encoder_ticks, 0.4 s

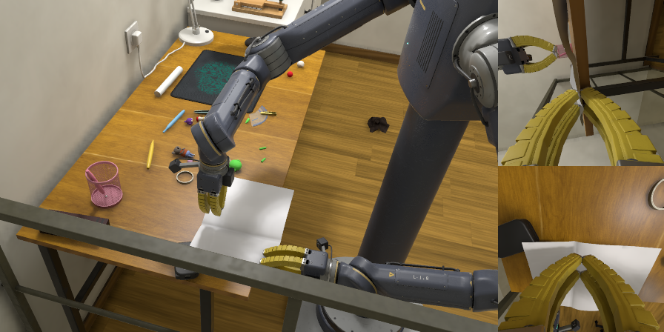R joints 59 -3 -79 70 92 -109 -57, 564 126 52, 0 0 -100, -31 -95 0, 0. L joints -23 26 -16 103 28 12 74, 443 250 1, 95 -31 -11, -10 3 -99, 0. Camera 564 940 953, -7 -73 -68, -100 5 5
2714,2019,1149,2845,3092,805,1399,0,1789,2348,1871,3226,2368,2182,2888,0

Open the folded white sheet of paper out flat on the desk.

2703,2052,1150,2905,3084,814,1417,12,1789,2347,1872,3226,2368,2182,2888,0
